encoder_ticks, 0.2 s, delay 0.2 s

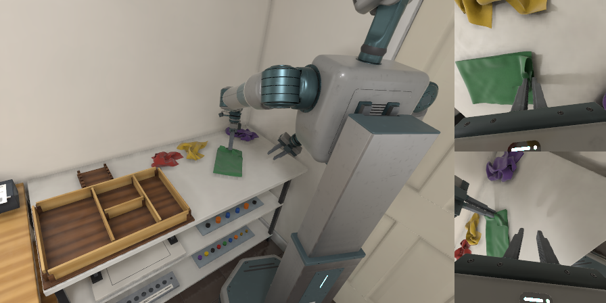R joints 0 9 -31 117 9 -76 -111, 494 -29 79, 47 33 -82, -43 -72 -54, 34. L joints 63 8 -95 34 84 -76 -77, 670 172 16, -23 7 -97, 94 -26 -24, 11. Torso joints 920. Base. Camera -566 563 855, 79 -24 -56, -21 -97 12
2046,2156,1698,3375,2149,1182,789,34,2763,2144,967,2436,3009,1179,1166,11,920,0,0,2048

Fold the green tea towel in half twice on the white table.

2046,2156,1698,3375,2149,1182,789,34,2768,2192,962,2546,2976,1226,1234,23,920,0,0,2048
